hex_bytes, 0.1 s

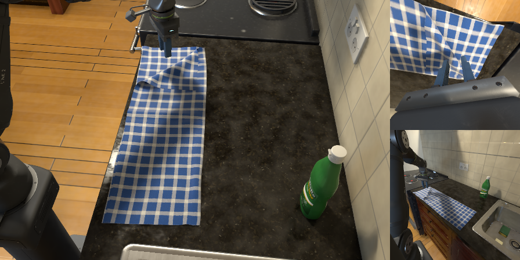R -88 706 897, 0 100 1, -43 -1 90, 30. Camera 790, 0 77 63, 100 -1 0

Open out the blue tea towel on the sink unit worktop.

79A7307F67FD7FE997B3E
